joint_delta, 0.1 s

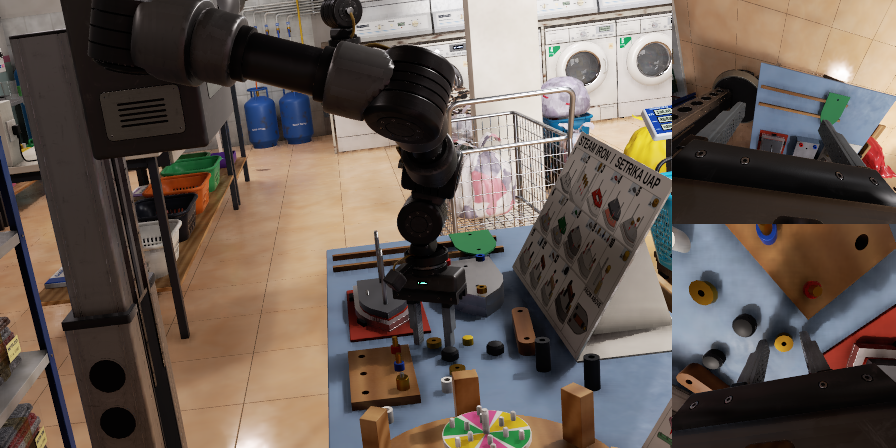R joints 73 16 -123 91 -53 -16 104, 441 -149 16, 0 0 -100, -87 50 0, 43. L joints 125 65 -124 136 -79 9 68, 361 401 328, -1 0 -100, 100 0 -1, 103. Torso joints 879. Base. Camera 329 -1345 582, -2 96 -28, 99 -2 -12

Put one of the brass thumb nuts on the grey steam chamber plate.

R500500500499500500500476
